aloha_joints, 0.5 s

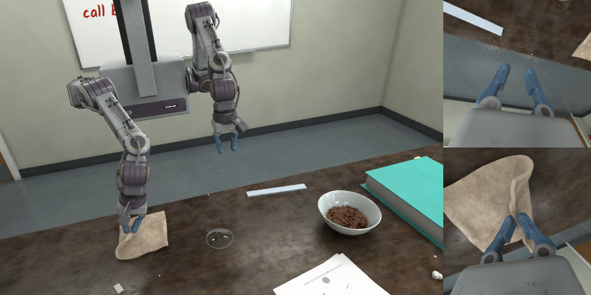R joints 110 -19 15 60 35 -50 -4, 484 -113 36, 0 -26 -96, 1 -96 26, 3. L joints 154 -6 -1 106 -8 -48 7, 400 199 184, 0 0 -100, 0 -100 0, 24. Torso joints 530. Base. Camera 1127 6 601, -85 21 -48, 27 96 -6
[2.690, -0.100, -0.021, 1.850, -0.141, -0.835, 0.129, 0.33, 1.924, -0.331, 0.258, 1.049, 0.609, -0.877, -0.078, 0.04, 0.530, 0.000, 0.000, 0.000]

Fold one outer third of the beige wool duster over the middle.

[2.690, -0.099, -0.021, 1.850, -0.141, -0.834, 0.128, 0.33, 1.875, -0.388, 0.223, 0.980, 0.624, -0.908, -0.064, 0.33, 0.530, 0.000, 0.000, 0.000]
